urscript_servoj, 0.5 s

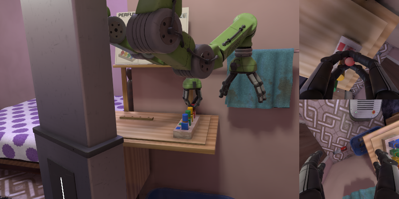R joints 6 -25 74 65 120 148 23, 459 -235 238, 2 0 -100, -1 100 0, 126, tips 18 -74 147, 18 74 147, -18 74 147, -18 -74 147. L joints -11 38 15 33 148 102 -62, 629 91 110, 0 0 -100, 75 -66 0, 0, tips 19 5 146, 18 -5 146, -18 -3 146, -18 7 145. Torso joints 828. Base. Camera -461 -593 472, 72 65 -24, 66 -75 -4
servoj([0.1008, -0.4364, 1.2893, 1.1382, 2.0941, 2.5827, 0.4080]) # right
rq_move(0) # right
set_thumb([0.018, -0.074, 0.147]) # right
set_index([0.018, 0.074, 0.147]) # right
set_middle([-0.018, 0.074, 0.147]) # right
set_ring([-0.018, -0.074, 0.147]) # right
servoj([-0.1912, 0.6545, 0.2557, 0.5705, 2.5867, 1.7856, -1.0846]) # left
rq_move(255) # left
set_thumb([0.019, 0.005, 0.146]) # left
set_index([0.018, -0.005, 0.146]) # left
set_middle([-0.018, -0.003, 0.146]) # left
set_ring([-0.018, 0.007, 0.145]) # left
set_torso([0.828])
set_base([0.000, 0.000, 0.0000])

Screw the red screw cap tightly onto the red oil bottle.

servoj([-0.1920, 0.6392, 0.3266, 0.4811, 2.6060, 1.7389, -2.1130]) # left
set_thumb([0.018, -0.014, 0.135]) # left
set_index([0.018, 0.025, 0.128]) # left
set_middle([-0.018, 0.024, 0.129]) # left
set_ring([-0.018, -0.021, 0.129]) # left
set_base([0.000, 0.000, -0.0004])
